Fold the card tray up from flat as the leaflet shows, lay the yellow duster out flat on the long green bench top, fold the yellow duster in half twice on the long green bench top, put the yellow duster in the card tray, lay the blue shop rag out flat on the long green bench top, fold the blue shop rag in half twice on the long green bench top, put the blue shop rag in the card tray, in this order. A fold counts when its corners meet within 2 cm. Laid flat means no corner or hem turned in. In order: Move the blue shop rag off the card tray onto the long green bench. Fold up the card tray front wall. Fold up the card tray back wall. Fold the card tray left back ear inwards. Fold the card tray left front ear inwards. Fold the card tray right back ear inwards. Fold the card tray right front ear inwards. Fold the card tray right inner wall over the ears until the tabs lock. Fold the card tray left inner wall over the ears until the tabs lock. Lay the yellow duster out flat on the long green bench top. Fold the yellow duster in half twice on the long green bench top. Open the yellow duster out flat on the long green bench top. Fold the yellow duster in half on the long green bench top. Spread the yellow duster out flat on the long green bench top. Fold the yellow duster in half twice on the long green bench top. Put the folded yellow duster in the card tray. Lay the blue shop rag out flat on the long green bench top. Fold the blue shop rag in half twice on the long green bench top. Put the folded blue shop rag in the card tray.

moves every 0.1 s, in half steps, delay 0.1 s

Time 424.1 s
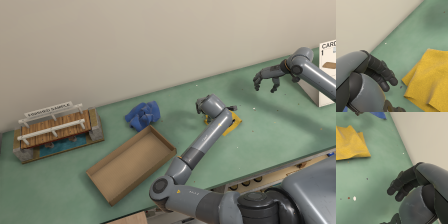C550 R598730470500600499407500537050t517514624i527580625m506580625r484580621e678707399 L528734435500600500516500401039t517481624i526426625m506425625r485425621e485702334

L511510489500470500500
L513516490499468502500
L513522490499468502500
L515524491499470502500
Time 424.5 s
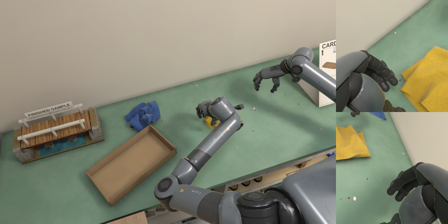C550 R598730470500600499407500537050t517514624i527580625m506580625r484580621e678707399 L530736432500600500539500408039t517481624i526426625m506425625r485425621e489706336

L515526491499470502500
L515524491499468502500
L515524491499468502500
L515522491499472502500
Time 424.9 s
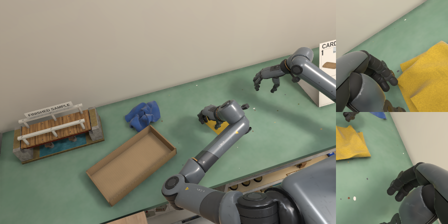C550 R598730470500600499407500537050t517514624i527580625m506580625r484580621e678707399 L534742430499600499559500420039t517481624i526426625m506425625r485425621e494710339

L512520492499474502500
L509516493499480502500e516506513
L506510496499486502500
L503504499
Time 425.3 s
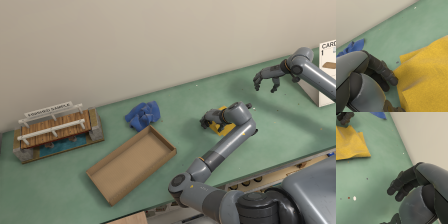C550 R598730470500600499407500537050t517514624i527580625m506580625r484580621e678707399 L536746429498600499572500431039t517481624i526426625m506425625r485425621e500714342

hold
L500500500500500500500
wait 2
L498502499
L496506498
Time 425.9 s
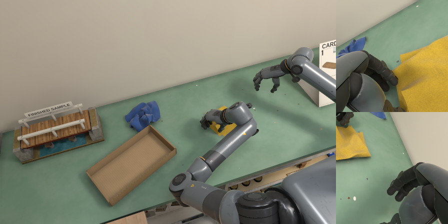C550 R598730470500600499407500537050t517514624i527580625m506580625r484580621e678707399 L536746429498600499574500432039t517481624i526426625m506425625r485425621e500714342

L495508496
L495506496
hold
hold
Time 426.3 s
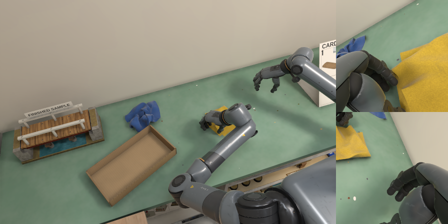C550 R598730470500600499407500537050t517514624i527580625m506580625r484580621e678707400 L535747428498600499574500432039t517481624i526426625m506425625r485425621e500714341

hold
L500506500
L500514500
L500518500
L500516500
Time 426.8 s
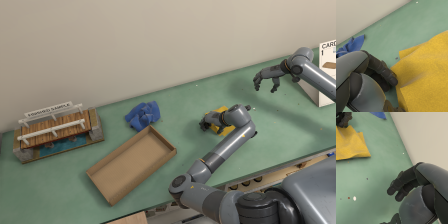C550 R598730470500600499407500537050t517514624i527580625m506580625r484580621e678707400 L535749428498600498574500432039t517481624i526426625m506425625r485425621e500715341

L501514498
Li500499500
L500510500t500501500
hold
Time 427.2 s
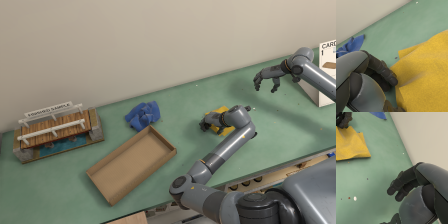C550 R598730470500600500407500537050t517514624i527580625m506580625r484580621e678707399 L535750428498600499574501433039t517481624i526425625m506425625r485425621e500715341

Li500499500
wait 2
Lt500495500i500505500m500506500r500505500
L500508500
Lm500506500r500505500
L498508499t500495500i500505500m500506500r500505500
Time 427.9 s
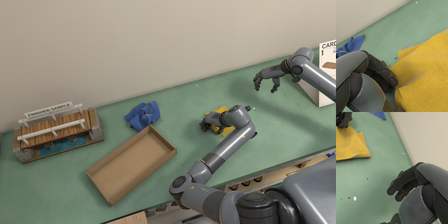C550 R598730470500600499407500537050t517514624i527580625m506580625r484580621e678707399 L536750429498600499574501432034t516480624i526428625m506429625r485428621e500715341

Lt501495500i500505500m500506500r500505500
L499506497t501495500i500505500m500506500r500506500
Lt501494500i500505500m500506500r501506500
L498508499t500494500i500505500m500506500r500506500
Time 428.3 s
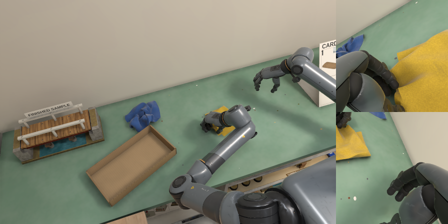C550 R598730470500600499407500537050t517514624i527580625m506580625r484580621e678707399 L536749429498600499574501432025t517476624i525433625m506436625r486434621e500715341

Lt500494500i499505500m500506500r501506500
Lt500493500i499506500m500506500r501506500
Lt500493500i499506500m500506500r501506500
L498506499t500492499i499506499m500506499r501506500
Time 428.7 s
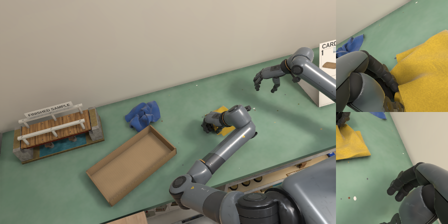C550 R599730470500600499407500537050t517514624i527580625m506580625r484580621e678707399 L536749428498600499574501432014t516472624i525439625m506444625r486441621e500715341

L498508499t501491499i499506499m500506499r501506500
Lt501492499i499506500m500506500r501506500
Lt501493499m500504500r501506499
Lt500493500i500505500
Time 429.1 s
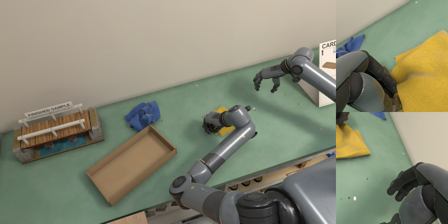C550 R598730470500600499407500537050t517514624i527580625m506580625r484580621e678707400 L536749428498600499574500432000t516465624i524445625m506451625r487449622e500715341

Lt500494500i499506499
Lt500493500
Lt501493498m500502499
Lt501487495i499509497m500504498
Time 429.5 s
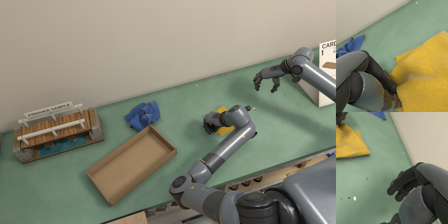C550 R598730470500600499407500537050t517514624i527580625m506580625r484580621e678707400 L536749429498600499574501432000t516462625i524447626m506452625r487453621e500715341

Lt502481492i499513495m500505497
Lt503479492i499513495m500505497
hold
Lt503480493
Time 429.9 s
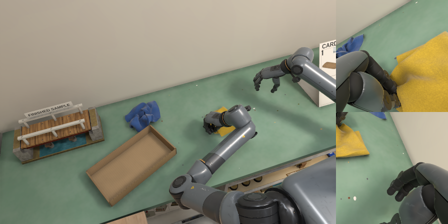C550 R598730470500600499407500537050t517514624i527580625m506580625r484580621e678707400 L536749429498600499574501432000t516461624i524448625m506453624r487453621e500715341

L500500500500500500500
L498494499500502500500
L494482498498504499500
L493464497499508497500
L490448498501512498500
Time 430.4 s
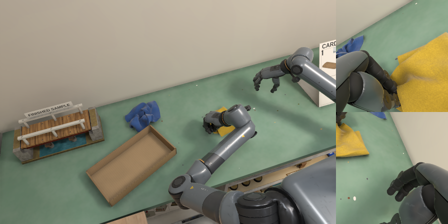C550 R598730470500600499407500537050t517514624i527580625m506580625r484580621e678707400 L535748428498600499573500431000t516460624i524448625m506453624r487453621e499715341

L487440499503514499500
L487438499503518499500
L487438501504520502500e472472495
L484438502504520502500
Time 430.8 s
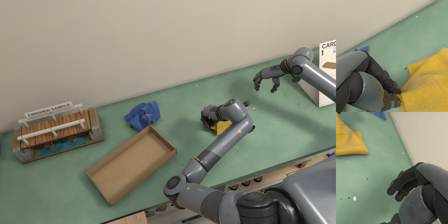C550 R598730470500600499407500537050t517514624i527580625m506580625r484580621e678707400 L533736428500600500565500424000t516460624i524448625m506453625r487453621e495711339

L485438500504520502500
L487438501504522502500
L486436503505522504500
L486436503505522504500
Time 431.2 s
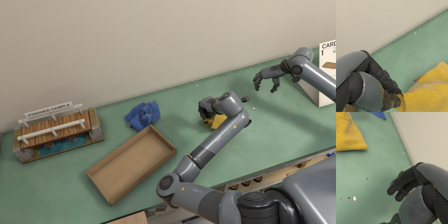C550 R598730470500600499407500537050t517514624i527580625m506580625r484580621e678707400 L529722428498600503552504415000t515460624i524448625m506453625r487453621e490705338

L488438504504520502500
L491438507506520502500e483470499
L494438510506518502500
L495438511506518500500
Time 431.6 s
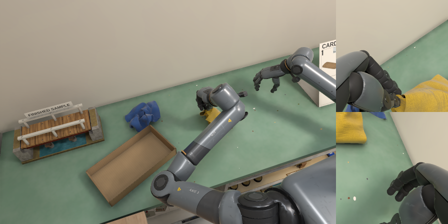C550 R598730470500600499407500537050t517514624i527580625m506580625r484580621e678707400 L527709430497600508538508408000t515460624i524448625m506453625r487453621e486699338

L497436512508518501500
L497438512510516502500
L497438512508516501500
L499440513508516501500
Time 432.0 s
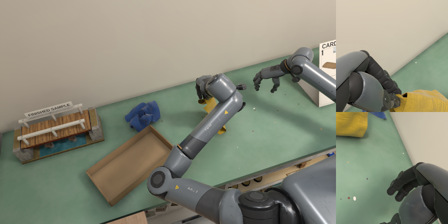C550 R598730470500600499407500537050t517514624i527580625m506580625r484580621e678707400 L526695433497599514525514404000t515460624i524448625m506452625r487453621e484694339

L498438514508516501500
L496438514508516501500
L497442512508516501500
L497448512508514501500
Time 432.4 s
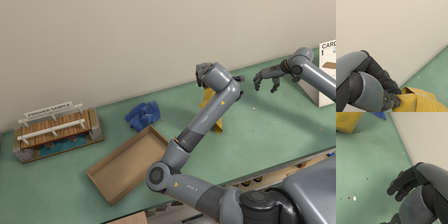C550 R598730470500600499407500537050t517514624i527580625m506580625r484580621e678707400 L525682436498598520513520403000t515460624i524448625m506452625r487453621e484689342

L498456510506512500500
L498468506506508502500
L498482504504504502500
L499492502
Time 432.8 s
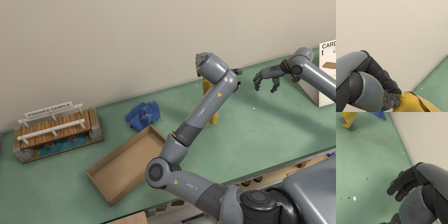C550 R598730470500600499407500537050t517514624i527580625m506580625r484580621e678707400 L525673438498597524504524403000t515460624i524448625m506452625r487453621e484686343

hold
hold
hold
hold
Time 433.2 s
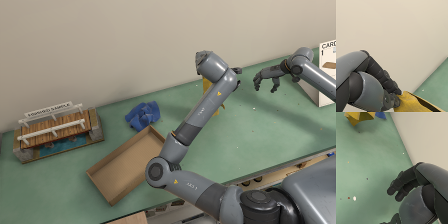C550 R598730470500600499407500537050t517514624i527580625m506580625r484580621e678707400 L525672438498597525504525403000t515460624i524448625m506452625r487453621e484685344

hold
hold
hold
hold
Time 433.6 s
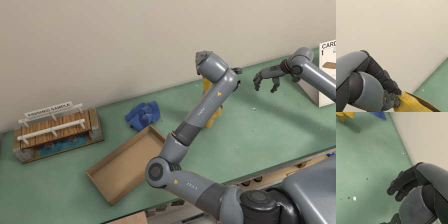C550 R598730470500600499407500537050t517514624i527580625m506580625r484580621e678707400 L525672438498597525504525403000t515460624i524448625m506452625r487453621e484685343

hold
hold
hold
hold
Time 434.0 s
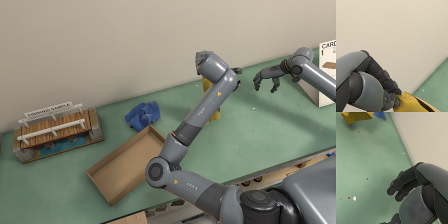C550 R598730470500600499407500537050t517514624i527580625m506580625r484580621e678707400 L525672438498597525504525403000t515460624i524448625m506452625r487453621e484685343

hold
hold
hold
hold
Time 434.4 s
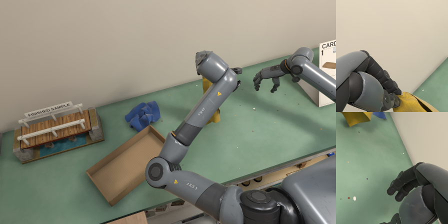C550 R598730470500600499407500537050t517514624i527580625m506580625r484580621e678707400 L525672438498597525504525403000t515460624i524448625m506452625r487453621e484685343

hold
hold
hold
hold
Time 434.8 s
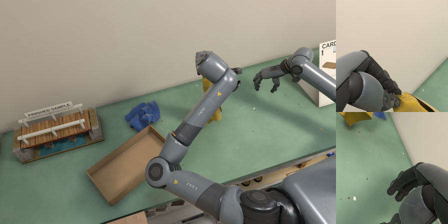C550 R598730470500600499407500537050t517514624i527580625m506580625r484580621e678707400 L525672438498597525504525403000t515460624i524448625m506452625r487453621e484685343

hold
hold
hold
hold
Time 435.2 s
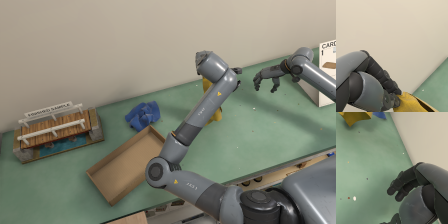C550 R598730470500600499407500537050t517514624i527580625m506580625r484580621e678707400 L525672438498597525504525403000t515460624i524448625m506452625r487453621e484685343

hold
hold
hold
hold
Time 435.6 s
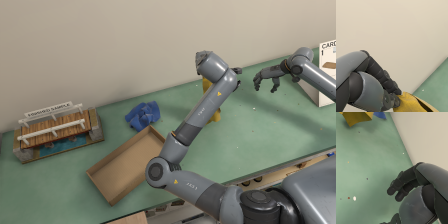C550 R598730470500600499407500537050t517514624i527580625m506580625r484580621e678707400 L525672438498597525504525403000t515460624i524448625m506452625r487453621e484685343

R489494495495504502500t500501500i500499500m500498499r500499500
R475488492489510506500t500503500i500498500r500497500
R462482488483514510500t500511499i500494500m500496499
R454478485479518513500t500503500i500498500m500499500
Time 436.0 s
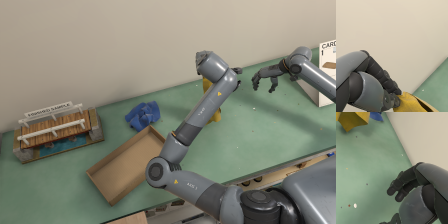C550 R595729469497600494409500541047t517515624i526579625m506578624r485579621e677707400 L525672438498597525504525403000t515460624i524448625m506452625r487453621e484685343

R450474484479520513500t500499500
R450476484478520512500
R453478483477518514500
R453480483479518515500
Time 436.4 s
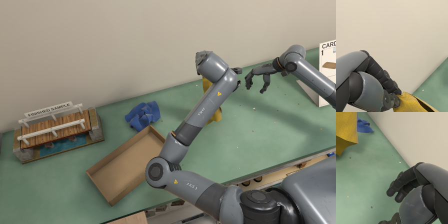C550 R584724465486597479416499554044t517517624i526577625m506577624r485578621e671709403 L525672438498597525504525403000t515460624i524448625m506452625r487453621e484685343

R453484483480518518500
R451490482480518518500
R452494480479516519500
R453496478481516520500
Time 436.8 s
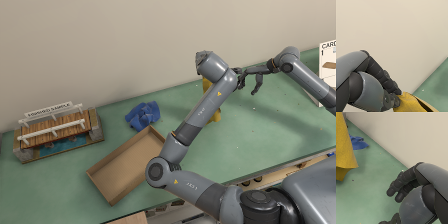C550 R573721461470590467424499565044t517516624i526577625m506577624r485578621e665711403 L525672438498597525504525403000t515460624i524448625m506452625r487453621e484685343

R455496479481518520500
R455498479481516520500
R456496482482514518500
R461498484485514515500
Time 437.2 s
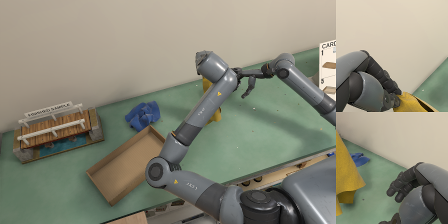C550 R562720456453578459432498574044t517516624i526577625m506577624r485578621e661717400 L525672438498597525504525403000t515460624i524448625m506452625r487453621e484685343

R470498488488512512500
R479498489492508510500
R490498494496504505500
hold
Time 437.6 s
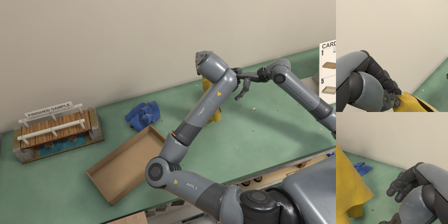C550 R556719453444571457438499579044t517516624i526577625m506577624r485578621e658721397 L525672438498597525504525403000t515460624i524448625m506452625r487453621e484685343

R500500500
hold
Rt500503500i500497500m500498500r500497500
R502498496499506502500t500505500i500495500m500495500r500495500 L501498498500498500500
R506498492499512502500 L501498498500492500500e497492501
R510496487498518504500t500504500i500495500m500496500r500495500 L503500499500486500500
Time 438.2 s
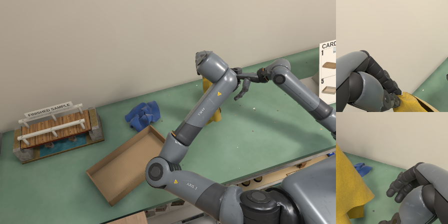C550 R556719453443570457440499580040t517518624i526575625m506575624r485575621e658721396 L525672438498597525504525403000t515460624i524448625m506452625r487453621e484685344

R509494484498524506500t500504500i500496500m500496500r500496500 L503498499500484500500
R509494484498526506500t500504500 L503500499500484500500
R509496484498526504500t500508498i500495499 L500500500500482500500
R508494482500526504500t500501500i500499500 L500500500500482500500
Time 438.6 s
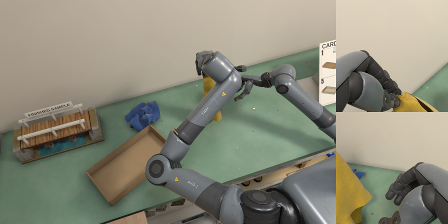C550 R558718450434568467454499589030t517523624i526569625m506570624r485570621e661726390 L525671438496597525515525404000t515460624i524448625m506452625r487453621e484684345

R508494482500526506500t500506499i500496500m500498500 L500500500500482500500
R508494482498524506500t501513497i499493498m500496499 L502500501500482500500
R508494482498524506500t500498500i500502500m500500501 L502500501500482500500
R509494484498526506500t500494501m500501500 L500498500499482502500
